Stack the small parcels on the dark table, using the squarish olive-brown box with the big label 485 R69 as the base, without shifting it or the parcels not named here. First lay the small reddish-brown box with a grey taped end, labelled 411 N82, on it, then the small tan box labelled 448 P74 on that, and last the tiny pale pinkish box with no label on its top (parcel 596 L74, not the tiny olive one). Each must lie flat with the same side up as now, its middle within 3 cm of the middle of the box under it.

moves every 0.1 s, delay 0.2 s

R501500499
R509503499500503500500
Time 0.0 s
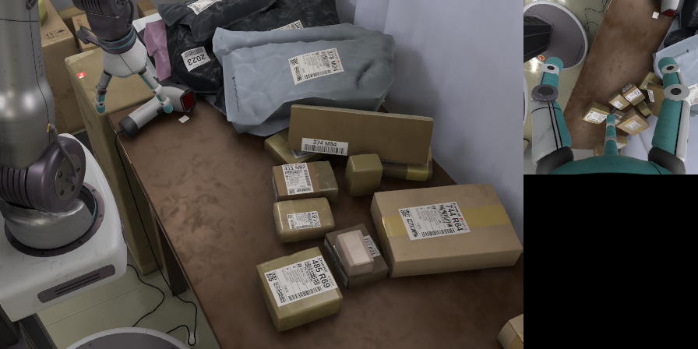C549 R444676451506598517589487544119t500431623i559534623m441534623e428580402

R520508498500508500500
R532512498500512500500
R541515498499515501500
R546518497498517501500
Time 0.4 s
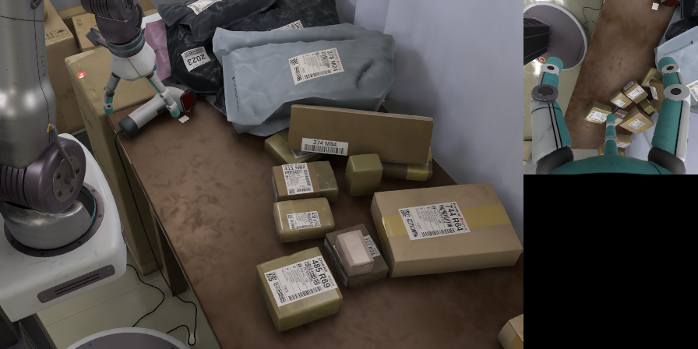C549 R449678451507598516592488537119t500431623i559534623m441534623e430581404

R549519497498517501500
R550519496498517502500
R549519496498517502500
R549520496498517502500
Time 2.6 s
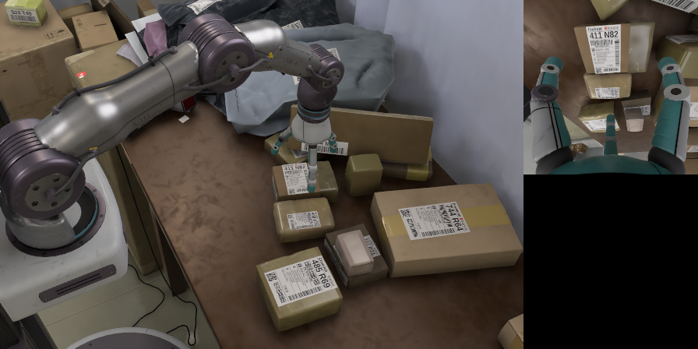C549 R522719447496600497589502455119t500431623i559534623m441534623e482634421

hold
Rt500498499m498501499
Rt500487493m488507493
Rt500478486m485509491
Rt500479485m485509490
Rt500486489m488507490
Rt500494494m492504492
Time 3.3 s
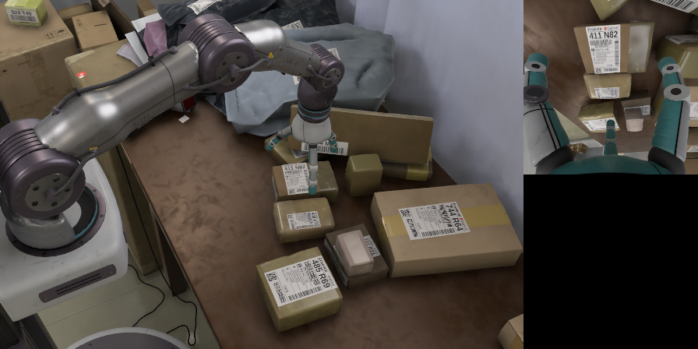C549 R522719447496600497589502455119t500415614i559534623m429541617e482634421

hold
Rt500499499m495503494
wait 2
Rm495503494
hold
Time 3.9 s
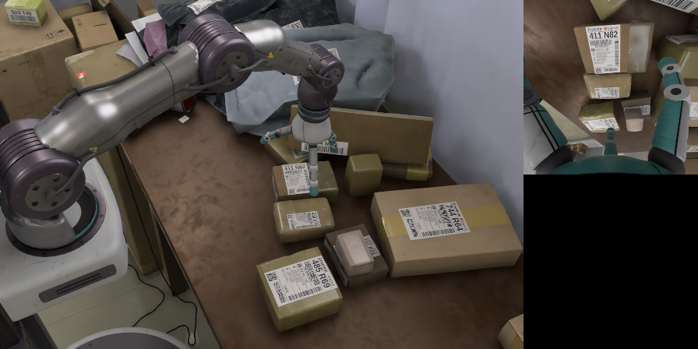C549 R522719447496600497589502455119t500406606i559534623m420546609e482634421

R499499498
hold
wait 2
R507511497500501500500
R513524496
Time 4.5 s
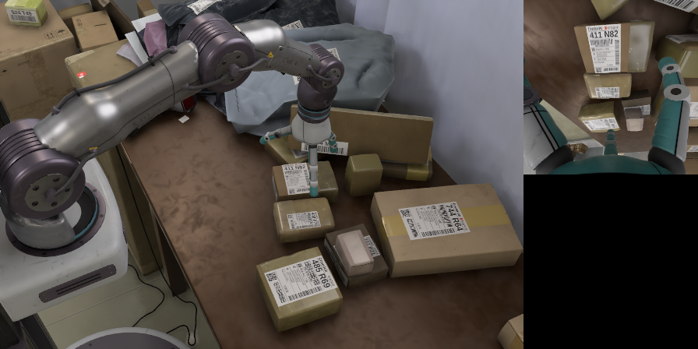C549 R522719447496600497589502455119t500406606i559534623m419547608e482633421

R513535497500501500500
R509539498500501500500
R504532498
R499520498
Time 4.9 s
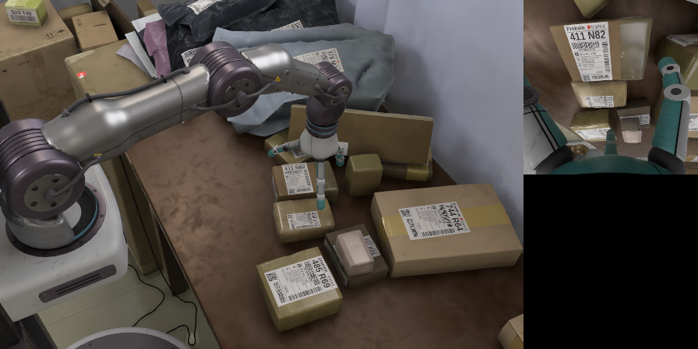C549 R526730446495600497589503454119t500406606i559534623m419547607e484645421

R491509498
R481503497
R468499494
R458498492
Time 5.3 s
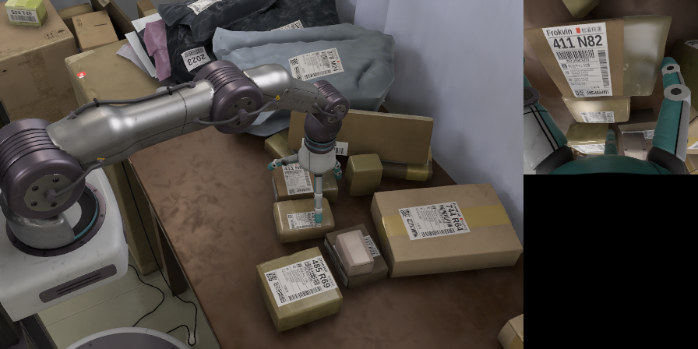C549 R525738445495600497589503454119t500406606i560534623m419547607e485654421

R458497491
R465498493499501501500
R480496498500505500500
R494493503500509499500
